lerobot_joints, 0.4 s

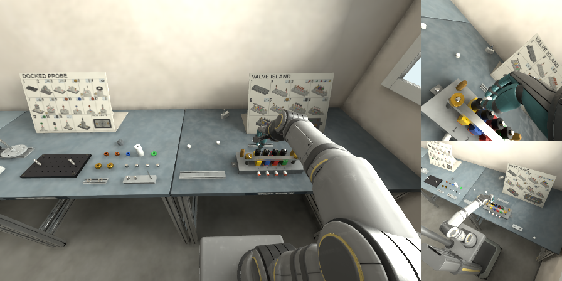R joints -3 -13 -14 120 6 37 -15, 441 -51 113, 0 0 -100, 100 0 0, 8, tips 15 28 105, 18 49 105, 4 50 105. Torso joints 424. Base. Camera 21 156 550, 72 -2 -69, -3 -100 0
{"j1.pos": -3.0, "j2.pos": -13.4, "j3.pos": -14.2, "j4.pos": 119.7, "j5.pos": 6.4, "j6.pos": 37.1, "j7.pos": -15.4, "grip.pos": 10, "thumb_x.pos": 14.6, "thumb_y.pos": 28.4, "thumb_z.pos": 105.1, "index_x.pos": 17.9, "index_y.pos": 48.7, "index_z.pos": 105.3, "middle_x.pos": 4.0, "middle_y.pos": 49.9, "middle_z.pos": 105.4, "t1.pos": 424.0, "forward.pos": 0.0, "left.pos": 0.0, "turn_left.pos": 0.0}

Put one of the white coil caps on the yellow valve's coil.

{"j1.pos": -3.2, "j2.pos": -13.0, "j3.pos": -14.4, "j4.pos": 121.6, "j5.pos": 7.0, "j6.pos": 34.8, "j7.pos": -16.0, "grip.pos": 0, "thumb_x.pos": 13.6, "thumb_y.pos": 35.4, "thumb_z.pos": 102.1, "index_x.pos": 17.9, "index_y.pos": 44.0, "index_z.pos": 103.5, "middle_x.pos": 4.2, "middle_y.pos": 46.5, "middle_z.pos": 104.1, "t1.pos": 424.0, "forward.pos": -0.2, "left.pos": 0.0, "turn_left.pos": 0.0}
